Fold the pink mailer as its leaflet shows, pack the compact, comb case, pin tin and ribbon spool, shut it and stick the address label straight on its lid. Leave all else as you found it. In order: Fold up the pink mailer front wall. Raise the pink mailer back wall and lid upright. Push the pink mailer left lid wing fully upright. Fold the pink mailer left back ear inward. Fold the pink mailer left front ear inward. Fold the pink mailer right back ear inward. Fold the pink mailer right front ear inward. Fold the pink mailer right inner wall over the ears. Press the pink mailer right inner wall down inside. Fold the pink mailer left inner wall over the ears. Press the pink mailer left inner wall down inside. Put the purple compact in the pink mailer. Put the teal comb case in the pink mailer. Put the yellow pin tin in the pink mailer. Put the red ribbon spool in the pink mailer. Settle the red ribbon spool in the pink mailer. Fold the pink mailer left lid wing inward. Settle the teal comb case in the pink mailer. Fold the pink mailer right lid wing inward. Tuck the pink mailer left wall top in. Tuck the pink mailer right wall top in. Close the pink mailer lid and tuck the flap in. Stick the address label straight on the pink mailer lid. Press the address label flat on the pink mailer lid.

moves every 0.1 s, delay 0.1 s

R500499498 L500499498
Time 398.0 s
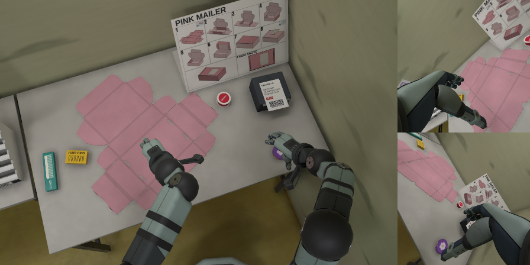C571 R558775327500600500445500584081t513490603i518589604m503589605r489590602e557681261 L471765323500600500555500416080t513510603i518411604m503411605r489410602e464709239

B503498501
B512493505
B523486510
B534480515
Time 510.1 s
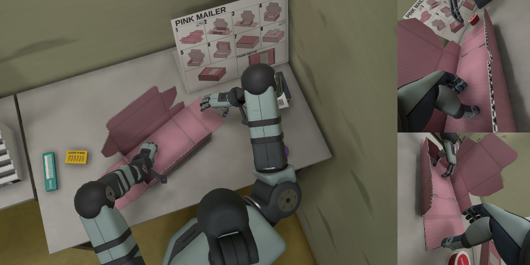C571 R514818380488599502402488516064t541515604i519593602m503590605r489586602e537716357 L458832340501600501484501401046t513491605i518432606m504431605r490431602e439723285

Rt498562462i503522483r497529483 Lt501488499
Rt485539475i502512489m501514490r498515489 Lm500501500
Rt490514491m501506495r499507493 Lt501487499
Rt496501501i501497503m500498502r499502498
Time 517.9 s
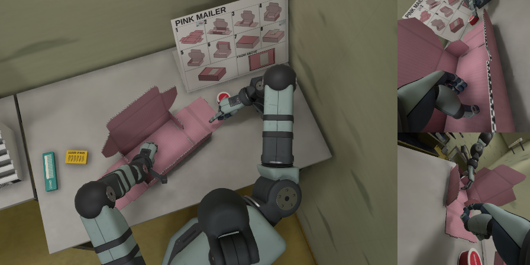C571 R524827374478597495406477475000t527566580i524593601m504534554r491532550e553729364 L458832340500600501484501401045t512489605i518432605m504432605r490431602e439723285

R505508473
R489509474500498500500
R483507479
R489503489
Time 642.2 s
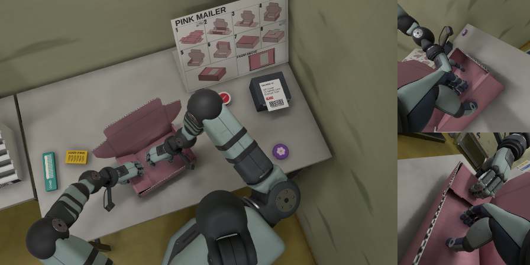C571 R466832337500600500402500481047t516507604i518567605m504566605r489569602e504719342 L443823320504600504417505445033t513483604i518439604m503437604r489436602e416722265

L501511502498500503500t500496500i500499501
L501511502498500503500t500498500i500497501m500498500
L501510501498500503500t500499500r500501500
L500510500498500503500t500499500
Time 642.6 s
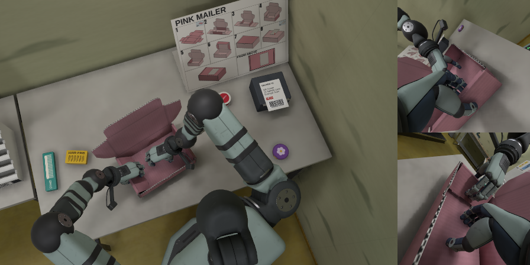C571 R466832337500600500402500481047t516507604i518567605m504566605r489569602e504719341 L443827321499600501417500445036t513485604i518436605m503435605r489438602e418723268

L500507500498500502500t500500501m500499500
Lt500501500i500499500
hold
Lt500499500i500501500m500501500
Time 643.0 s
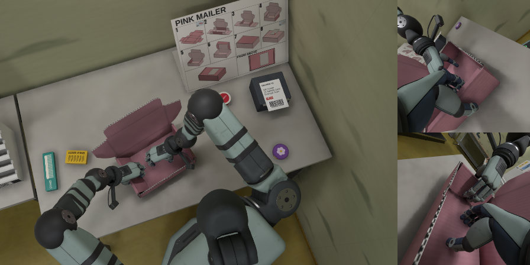C571 R466832337500600500402500481047t516507604i518568605m504566605r489569602e504719341 L443828321498600499417498445038t513486604i518435605m503434605r489438602e418723269

Lt500502500i500499500m500499500r500494500
Lt500499500i500501500m500501500r500501500
Lr500501500
L500501500r500501500
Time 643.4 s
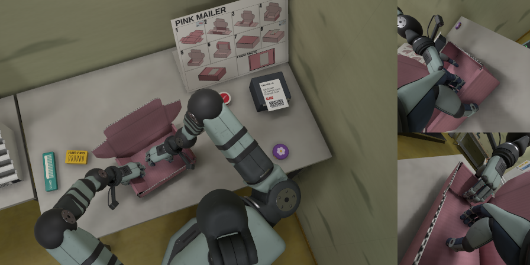C571 R466832337500600500402500481047t516507604i518568605m504566605r489569602e504719341 L443828321498600499417498445038t513486604i518435605m503435605r489437602e418723269

Lr500501500
L499502500t500492499i500505499m500502500r500502499
L498505499499500502500
L497506499498500503500
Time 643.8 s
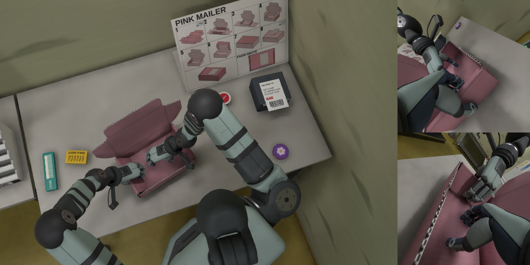C571 R466832337500600500402500481047t516507604i518568605m504566605r489569602e504719341 L443829320497600499417497445033t513483604i518437605m503436605r489438602e418724270

L497504498498500503500t501493499i499505500m500502500
L496503497498500502500t501493499i499505500m500503500
L495502496t501493499i500506500
L496501497t500493499i500508499m500504500r500501500
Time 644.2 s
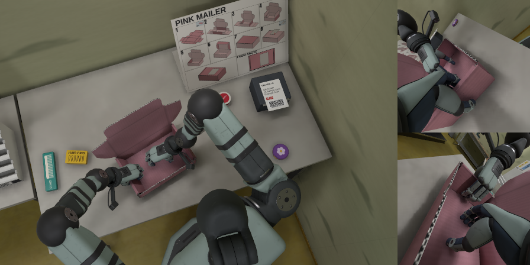C571 R466832337500600500402500481047t516508604i518568605m504567605r489569602e503719341 L441830319494600497417493445025t513476603i517439605m503438605r489439602e419723270

Lt500494499i500510498m500505499
L497501498t500493498i500512497m500507498
Lt500492498i500513497r500502500
Lt500491498
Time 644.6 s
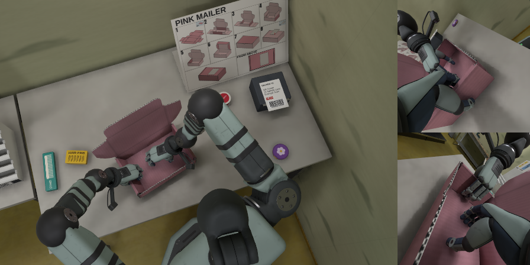C571 R466832337500600500402500481047t516508604i518568605m504567605r489569602e504719341 L441830319494600497417493445022t513474603i518439605m503439605r489439602e419723270

Lt501491497i499513497
Lt501490497i499514497m501507498r500502500
Lt501489496i500515496r500503500
Lt501488496
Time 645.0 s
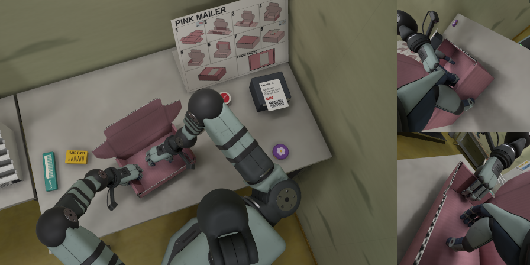C571 R466832337500600500402500481047t516508604i518568605m504567605r489569602e503719341 L441830319494600497417493445021t513474603i517440605m504439605r489440602e419723270

Lt501487496i500516496m500508498r500503499
Lt501486496r501504499
Lt501485495
Lt501482494i499518495m500509498
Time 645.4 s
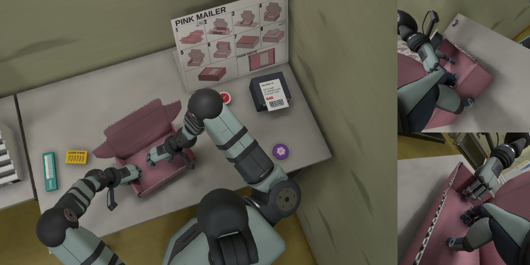C571 R466832337500600500402500481047t516508604i518568605m504567605r489569602e503719341 L441830319494600497417493445018t513472603i518442605m503441605r490442602e419723270

Lt501482493i499518494m500509497
Lt501481492i499518494m500509497r500503500
Lt502480492i499518494m501509497
L500500500r500502500
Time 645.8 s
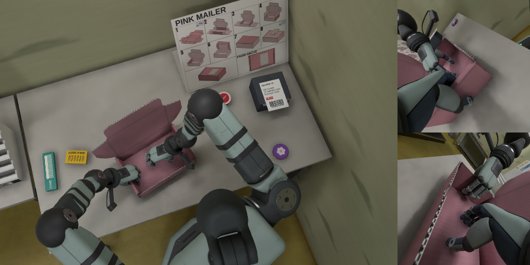C571 R466832337500600500402500481047t516508604i518568605m504567605r489569602e503719341 L440831318494600496417493445009t513469602i517447604m503446604r490445601e419723270

Lt502481492r500502500
Lt502482492i500513495m500504499r500502500
Lt502481492r500502500
Lm500505499r500502500
L501500501t502480491i499514495r500502500
L500500500
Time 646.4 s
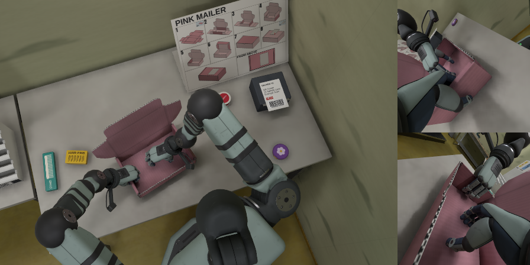C571 R466832337500600500402500481047t516507604i518567605m504566605r489569602e504719341 L440831318494600496417493445004t513467602i518451604m504450604r490448601e419723270

L499500500i499515494m500506498r500502499
hold
L498500500t502479491i498516493m500507497
hold
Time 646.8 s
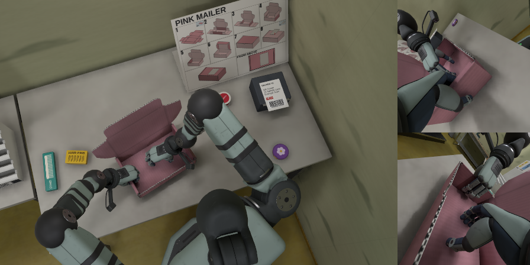C571 R466832337500600500402500481047t516508604i518568605m504567605r489569602e504719341 L440830318494600497417493445004t513467603i518450605m504450604r490449601e419723270

L498500500
hold
R502510502 L497500500
hold
Li501517493m500508496
hold
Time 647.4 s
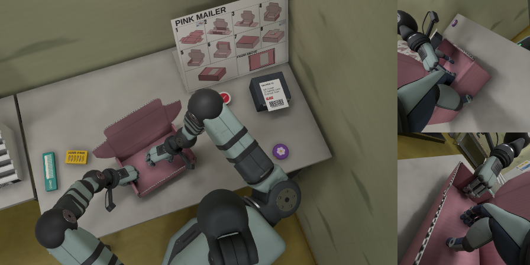C571 R466832337500600500402500481047t516508604i518568605m504567605r489569602e503719341 L440830318494600496416493445004t513466603i517450605m504449604r490449601e418723269

L498500500
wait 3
L498501499
L498502499
hold
L499503499
L498504498t501481491m500509496r500501500
L498504498
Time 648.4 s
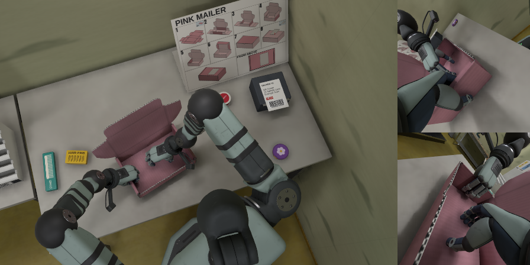C571 R466832337500600500402500481047t516508604i518568605m504567605r489569602e503719341 L440830318494600497417493445004t513466603i520450605m503450604r490449601e418723269

L498505498
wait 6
L498503498t501488495i497510496m501506497
L499501499t500498499i499502499m500501499
L499499500500500500500t500501500i501500500m500499500r500499500
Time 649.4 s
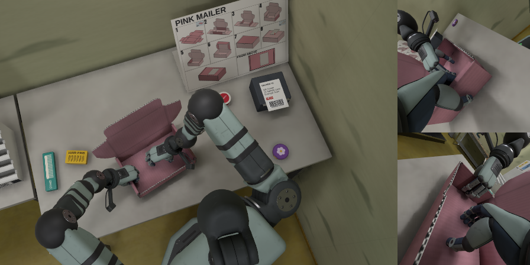C571 R466832337500600500402500481047t516508604i518568605m504567605r489569602e503719341 L440830318494600497417493445004t513467603i519450605m503450604r490449601e419723269

L500498500i501500500
L501496501500500499500t500501500i501500500r500498500
R502509502 L502495501i500499500m500499500
L502496501t500503500i501496500m500496500r500496500
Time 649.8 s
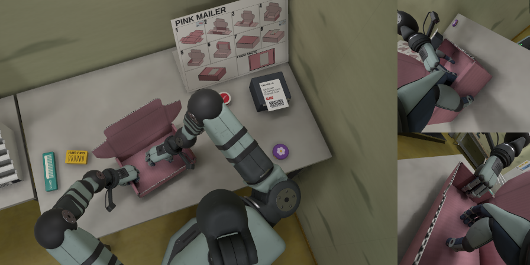C571 R466832337500600500402500481047t516507604i518568605m504566605r489569602e504719341 L440829318495600497417494445009t513470604i521448605m503448604r490447601e419722269

Lt500510500i499492499m500491500r500492500
Lt500516500i498490500m500489501r500490501
Lt500515501i498489500m500488501r500489501
Lt500513501i498489501m500488501r500488501
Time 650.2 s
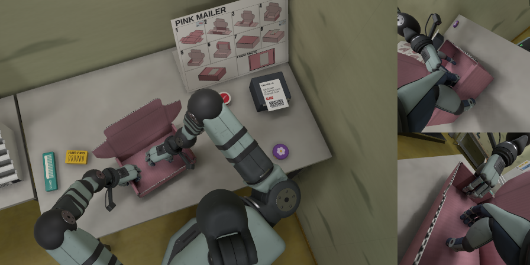C571 R466832337500600500402500481047t516507604i518568605m504566605r489569602e504719341 L440829319495600497417494445030t513481604i519439605m503438605r490438602e419722269

Lt500511500i499489500m500488500r500488500
Lt500510500i499490500m500490500r500489500
Lm500495500r500494500
Li500497500m500499500r500499500
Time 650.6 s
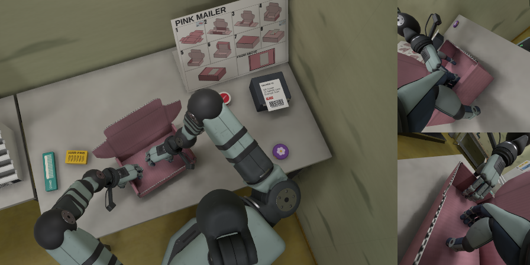C571 R466832337500600500402500481047t516508604i518568605m504566605r489569602e504719341 L440829319495600497417494445057t513495604i518426605m503424605r490423602e419722269

hold
R502500501 L499490501501500499500e495495493
R502488499 L498475501502499498500
R502476497500501500500t499501500i499500500 L496465499502498497500
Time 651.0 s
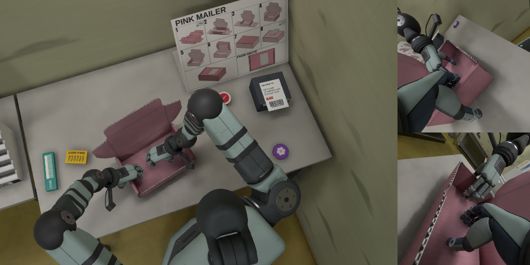C571 R466832337501600500402501481046t513510604i518569605m504568605r489569602e504716341 L440826319496600498417496445061t513497604i518424605m503424605r490424602e417719266

R503469496500502500500 L497463496502496497500
R501502498500500500500 L503503498500500501500
hold
hold
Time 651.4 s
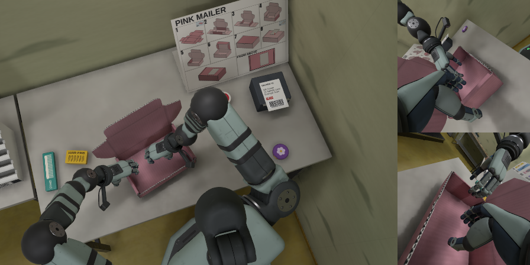C571 R467828336501600500402501481046t513510604i517569605m504568605r489569602e504714340 L440820318497600499417497444061t513497604i518424605m503424605r490424602e418717265

R500500502
hold
R502497497t500499500i500501500m500501500r500501500 L501497497
R503488500501501501500t500495500i500504500m500505500r500505500 L498485496501498499500
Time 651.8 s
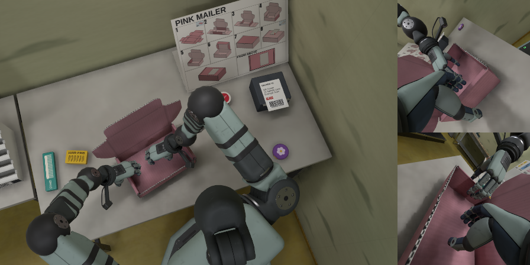C571 R466828337501600500402501481046t513510604i517569605m504568605r489569602e505714340 L440821319497600499417497444061t513497604i518424605m503424605r490424602e418716264

R504477503t500492500i500508500m500508500r500508500 L495473495501496498500
R505470503500502500500t500489500i500510500m500510500r500510500 L491472493501493498500
R506469502500503500500t500489500i500511500m500511500r500510500 L486478492501490498500
R506469502500503500500t500489500i500507501m500511500r500509500 L477488492500486498500
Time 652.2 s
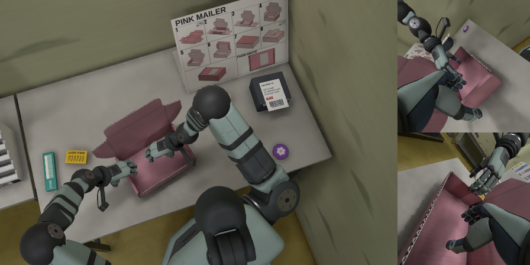C571 R468819338500600500401500484065t513501605i517579605m503578606r489578602e510704336 L437811317499600500422500438061t513497604i518424605m503424605r490424602e416710256

R507471502500503500500r500507500 L469496493500483498500
R514481507500504500500i500503500 L465500493499482499500
R523494511500505500500 L466500493499482499500
R529500514500505500500 L468500493499481499500
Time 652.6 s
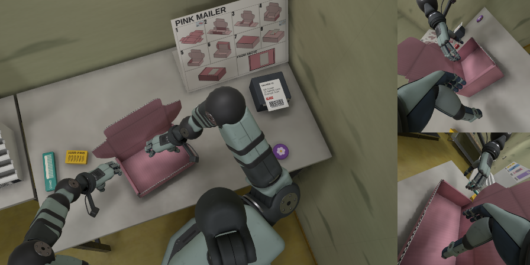C571 R472809340500600500401500489081t513492604i517585606m503587606r489587602e517697334 L423809314502600499439501420061t513497604i518424605m503424605r490424602e412710248

R530501516500506501500 L470500493500481499500
R528500515500506500500 L471500492500481499500
R527499513500505500500 L470500492499482499500
R527499512500505500500 L469501493499482499500
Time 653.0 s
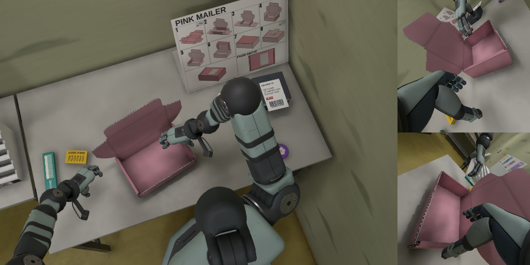C571 R484809347500600500400500498081t513492604i517585605m503587606r489587602e526696339 L410810311504600500464501407061t513497604i518424605m503424605r490424602e409711241

R527500512500506500500 L472501495499481499500
R527500513500506500500 L477501500500481500500e495506494
R527500514500505500500 L482501504500482500500
R526500513500505499500 L485501506500482500500
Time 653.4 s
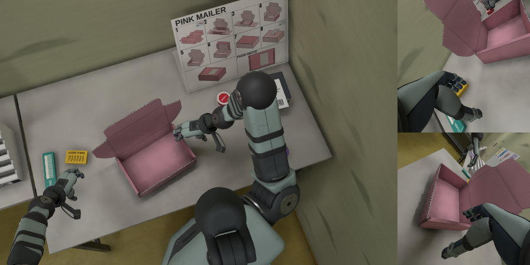C571 R496809352499600500400499506081t513492604i517585605m503587606r489587602e536696342 L399810310506600500491501400061t513497604i518424605m503424605r490424602e407713238

R526500513500506499500 L485500506500481500500
R527501511500506500500 L484501507501481499500
R528502508501505500500 L484501507501482499500
R529503506500505500500 L485502507501482500500
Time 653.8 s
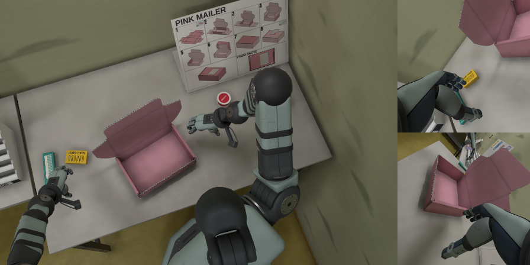C571 R507810357500600500401500514081t513492604i517585605m503587606r489587602e544697344 L392811314507600502518501402061t513497604i518424605m503424605r490424602e407714240

R530504506500505500500 L485502506500481500500
R531505507500505500500 L485501505500481499500
R532505507500505500500 L485500505501482499500
R531504506500504500500 L485501505501482500500
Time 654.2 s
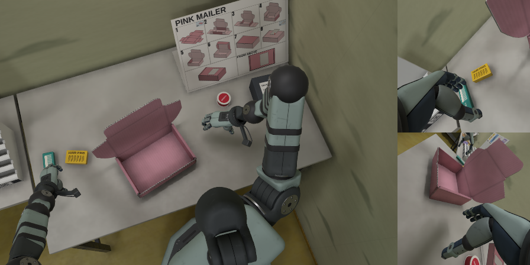C571 R520811360500600500402500521081t513492604i517585605m503587606r489587602e554698346 L385812317507600504544501410061t513497604i518424605m503424605r490424602e407715243

R531503505500504500500 L485502504500481500500
R529503504500505499500 L485501505500481499500
R527503504500505499500 L486501506500482499500
R528503504500505500500 L485501506501482500500
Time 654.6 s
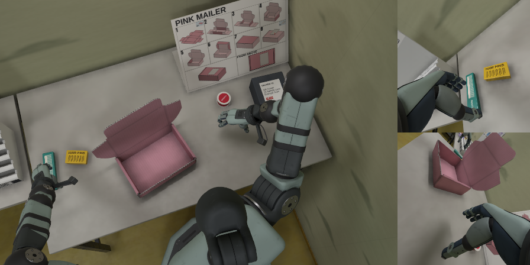C571 R532813363500600500404500528081t513492604i517585605m503587606r489587602e562700346 L378813319507600507567500426061t513497604i518424605m503424605r490424602e408716249

R530504504500505500500 L486501505501481500500
R529504501501505500500 L490503504500481500500
R528504497501505500500e511506501 L493503504500482500500
R527504491500505500500e504507505 L495505504500482500500
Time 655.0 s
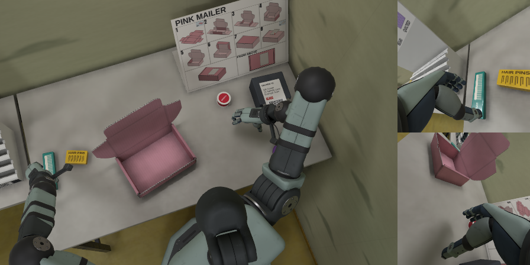C571 R544815364500600501406500535081t513492604i517585605m503587606r489587602e569702346 L373814322505599509585500447061t513497604i518424605m503424605r490424602e411719256

R526504485500504500500e503508506 L495505504500482500500
R525504482500504500500 L495505504500481500500
R525506481500504500500 L496504504500481500500
R525506482500504500500 L496503503500481501500
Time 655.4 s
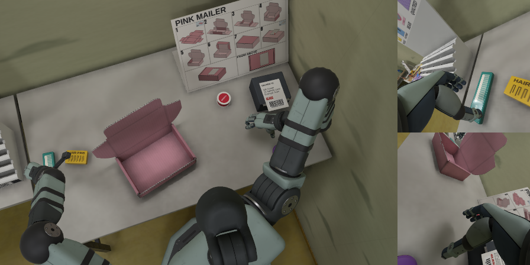C571 R555817358500600501409500541081t513492604i517585605m503587606r489587602e573706347 L371816324503599510596500473061t513497604i518424605m503424605r490424602e414723264

R525506482500504500500e512512504 L497504503500482501500
R524505482500505500500e508515508 L496505503500482500500
R524505482500505499500 L496505503500482500500
R524505483500504499500 L496505504500481500500
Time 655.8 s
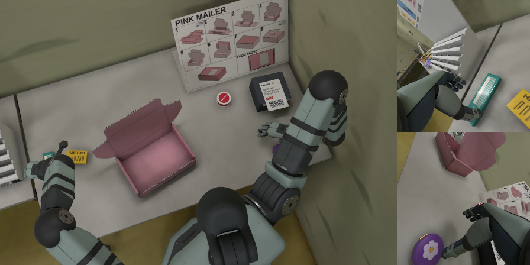C571 R565819352500600501411499546081t513492604i517585605m503587606r489587602e577710349 L369817326500599510600500496061t513497604i518424605m503424605r490424602e417728270

R523505484500504500500 L497504503500482500500
R515503489 L498502501500489500500
hold
R500499498 L499500498500499501500
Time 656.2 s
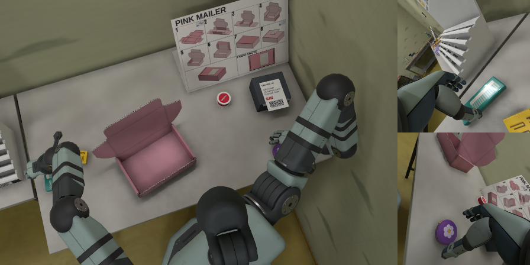C571 R574822346500600500414500551081t513492604i517585605m503587606r489587602e583715349 L368819328498599510598500520061t513497604i518424605m503424605r490424602e422736278

hold
L500499499500500500500
hold
hold
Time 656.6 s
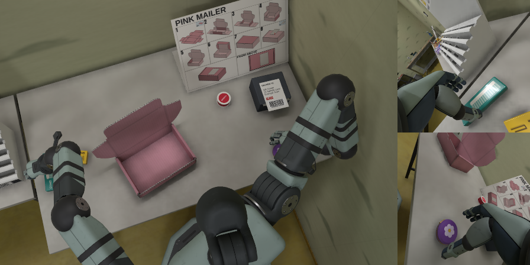C571 R574821346500600500414500551081t513492604i517585605m503587606r489587602e583715349 L368819328497600510598501521061t513497604i518424605m503424605r490424602e422736278

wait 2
L500500498
R499499498 L500499497
L500499497
hold
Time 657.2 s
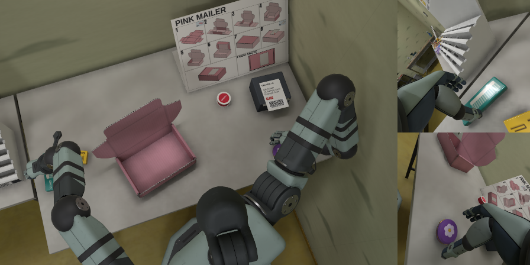C571 R573821346500600500414500551081t513492604i517585605m503587606r489587602e583715349 L368819328497600510598501521061t513497604i518424605m503424605r490424602e422736278

hold
Rt500503501 Lt500499500m500501500
R500501499i500498500m500497500r500497500 L500501498m501500500r500503500
R500503499t500507501i500499500m500499500 L500504499t500493500i500503500m500502500
R500504499t500501500i500503499r500500499 L500506499t500499500i499500500m500501500r499500500
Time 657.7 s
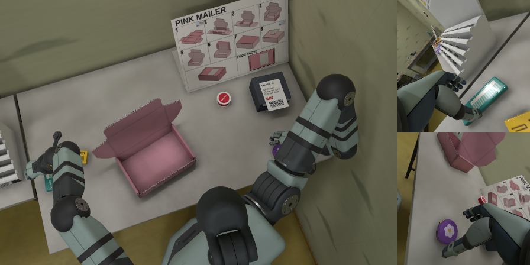C571 R573822346500600500414500551077t513494605i517583606m503586606r489585602e584715349 L368820327497600510598501521059t513497604i518424605m503424605r490425602e422737278

R500504499i500502499m500498500r500499500 L501506500t500499500i500503500m500503500r500501500
R499504499t500505501i500501500 L501505500t500492500i500505500m500503500
R499504499t500499500i500503499m500500499r500499500 L500505499t500499500i500501500m500501500r500501500
R500504499t500499500i500503499m500501500 L500505499t500501500
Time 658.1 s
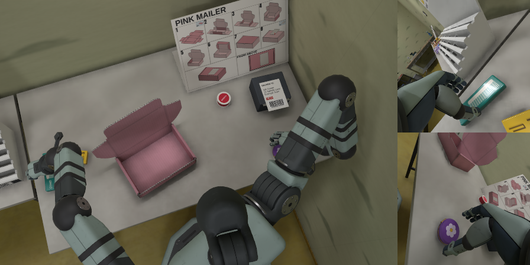C571 R573824346500600500414500551072t513498605i517582606m503584606r489584602e585717349 L368822328497600509598501521050t513491605i518429605m503427605r490426602e422739279

R500504498t500505501i500501500m500498500 L499505498i500499500
R500504498t500514502i500496501m500496501 L499505498t500502500
R500504499500501500500t500515501i500496501m500495500 L499505498
R500504499t500509500m500497500 L500505499
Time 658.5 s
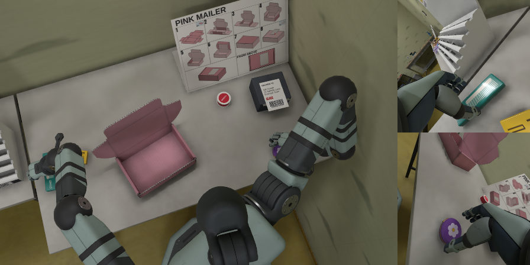C571 R573826346500600500414500551063t513505607i517581607m503582606r489584602e586719349 L368825328498600510598500521053t513493605i518427605m503427605r489426602e422741279

R499504499t500487498i500506499m500503500 L500505499
R499504499m500504500 L500505498
R500504499i501505498 L500505498
R500504499i500501499 L499505498
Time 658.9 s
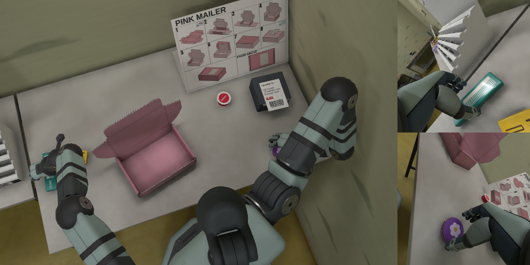C571 R573828346500600500414500551073t513498605i517583606m503583606r489584602e587720349 L368827328497600509598501521053t513493605i518428605m503427605r489426602e422743280

R499504499i500501499 L500505499
R499503499i500502499 L500505499
R499503499 L500505499
R499504499 L500505499501500499500
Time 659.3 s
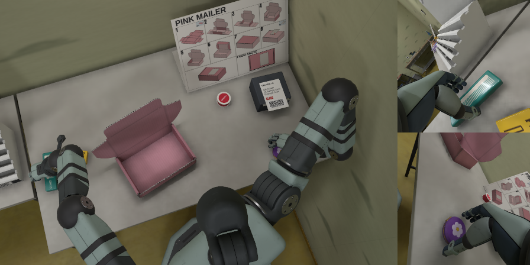C571 R573830346500600500414500551074t513495605i517580607m503584606r489584602e588722349 L367830328497600509598501521053t513493605i518428605m503427605r489426602e422745280

R500504499 L500505499
R500504499 L499505498
R500503499 L500503498
hold
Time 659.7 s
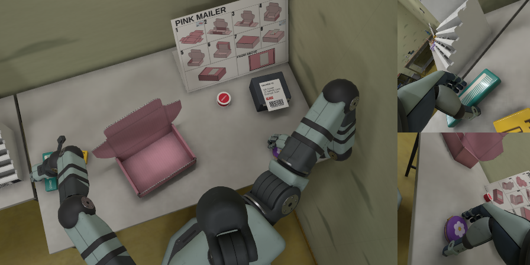C571 R573832346500600500414500551074t513495605i517580607m503584606r489584602e589724349 L367832328498599510598500521053t513493605i518428605m503427605r489426602e422747280

hold
hold
Rt500501500i500506499m500499500r500497500 Lt500498500i500502500m500502500r500502500
R499499499t500503500i500503499m500496500r500495500 Lt500495500i500504500m500505500r500505500
Rt500503500i500501499r500494500 Li500504500m500505500
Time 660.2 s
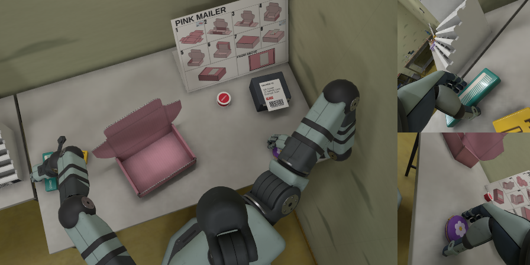C571 R573832346500600500414500551074t513496605i517583606m503583605r489582602e589724349 L367832328498599510598500521051t513493605i518429605m503428605r489428602e422747280

Rt500503500i500498500m500496500r500494500 Lt500496500i500505500m500505500r500505500
Rt500503500i500497500m500495500r500494500 Lt500496500i500505500m500505500r500505500
Rr500494500 Lt500496500i500505500m500505500r500505500
Rt500502500i500498500m500495500r500495500 Lt500496500i500505500m500505500r500505500
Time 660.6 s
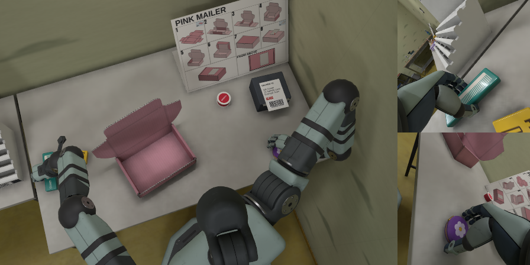C571 R572832346500600500414500551066t513500605i517580606m504577605r489574602e589724349 L367832328498599510598500521040t513487605i518435606m503435605r490434602e422747280

Rt500502500i500498500m500495500r500495500 Lt500501500i500505500m500505500r500505500
Rm500495500r500495500 Lt500497500i500502500m500501500r500505500
Rt500502500i500498500m500495500r500495500 Lt500490498i500503499
Rt500502500m500495500r500495500 Lt501483497i500505499m500501499r500502499
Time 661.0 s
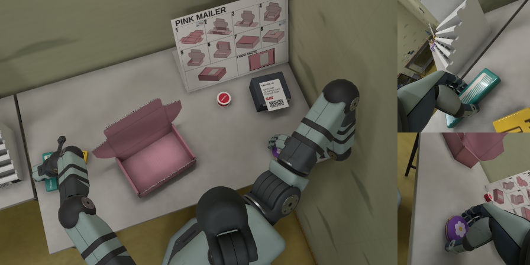C571 R572832346500600500414500551060t513502605i517578606m504571606r489568602e589724349 L367832328498599510598500521037t513488605i518438606m503438605r489439603e422747280

Ri500498499m500495499r500495500 Li500506499m500503499
Rt500497499m500500499r500495500 Lt500485497i500509498m500506498
Ri501497500m500501500r500495500
Ri500495500r500495500 Lm500505499
